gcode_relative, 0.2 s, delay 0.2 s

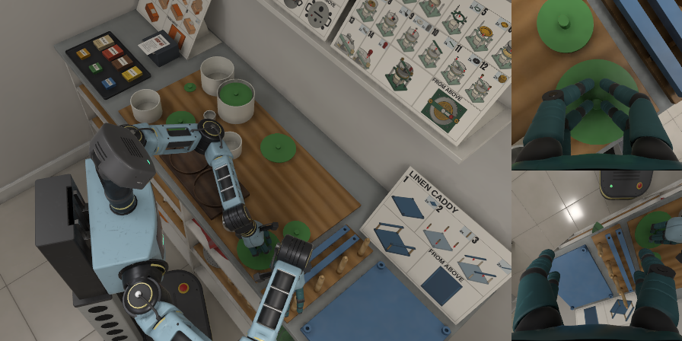R 420 -250 274, 0 0 -100, 0 100 0, 112, tips 19 -66 131, 19 66 131, -19 66 131, -19 -66 131. L 433 -20 44, 40 -8 -91, -19 -98 0, 6, tips 19 11 131, 19 -11 131, -19 -13 132, -19 13 131. Base. Camera 189 -650 1492, 17 53 -83, 97 -25 4

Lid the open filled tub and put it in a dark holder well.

T2 G91 G1 X0.0 Y0.0 Z0.0 A0.0 B0.0 C0.0 S0.3
T2 M100 (thumb) 0.0 -0.1 0.0
T2 M100 (index) 0.0 -0.5 0.0
T2 M100 (middle) 0.0 2.3 -0.7
T2 M100 (ring) 0.0 -1.1 0.1
